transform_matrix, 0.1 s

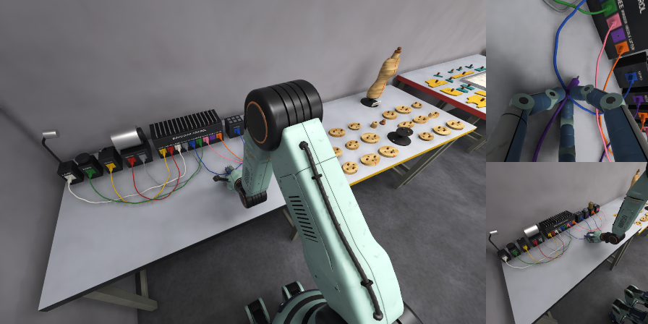R 553 47 17, 84 6 -54, 33 -85 42, 8, tips 0 -11 146, 12 6 147, -10 6 147. Base. Camera 47 181 681, 62 -24 -75, -37 -93 0
matrix: 0.436 0.331 0.837 0.553 0.529 -0.847 0.059 0.047 0.728 0.417 -0.544 0.017; gripper: 0.008; thumb: 0.000 -0.011 0.146; index: 0.012 0.006 0.147; middle: -0.010 0.006 0.147
base: 0.000 0.000 0.000

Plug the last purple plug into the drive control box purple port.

matrix: 0.437 0.331 0.836 0.553 0.529 -0.847 0.059 0.047 0.727 0.417 -0.545 0.016; gripper: 0.000; thumb: 0.000 -0.007 0.146; index: 0.007 0.004 0.147; middle: -0.004 0.002 0.147
